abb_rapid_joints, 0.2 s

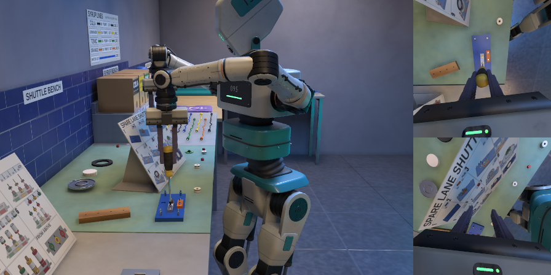R joints 124 44 -101 114 -63 92 -7, 380 -170 249, 0 1 -100, -97 26 0, 54. L joints 117 26 -114 87 -65 81 118, 499 132 188, 0 0 -100, -90 44 0, 29. Torso joints 387. Base. Camera 1031 1238 565, -51 -83 -24, -85 52 -1
T_ROB_R: MoveAbsJ [123.5,43.8,-101.4,113.5,-63.2,91.6,-7.2], vmax, fine, tool0;
T_ROB_R: g_MoveTo 54.4;
T_ROB_L: MoveAbsJ [117.0,26.1,-113.9,86.7,-64.7,81.2,117.6], vmax, fine, tool0;
T_ROB_L: g_MoveTo 28.7;
Set_torso [386.6];
Set_base [0.0,0.0,0.0];

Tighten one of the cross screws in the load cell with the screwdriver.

T_ROB_L: MoveAbsJ [116.9,26.1,-114.0,86.9,-64.9,80.9,117.6], vmax, fine, tool0;
T_ROB_L: g_MoveTo 0.0;
